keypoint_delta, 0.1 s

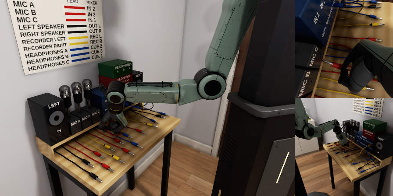R -192 491 757, -63 77 -1, 59 49 64, 0, tips 22 45 128, 25 65 130, 8 54 76, -14 51 67. Base. Camera 539, 1 39 92, 100 -2 0

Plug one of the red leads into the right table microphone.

R499500501501501500501501500t501508496i501492496m500500501r500500500 B500500500
